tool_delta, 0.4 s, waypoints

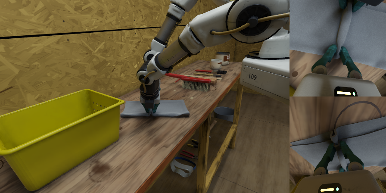R 14 303 731, -3 100 0, 99 3 -11, 8. L 2 304 625, 0 90 44, 99 6 -11, 7. Camera 331, -3 37 93, 100 7 0

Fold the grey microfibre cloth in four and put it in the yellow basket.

R510469438519500500497 L535469450534499517498
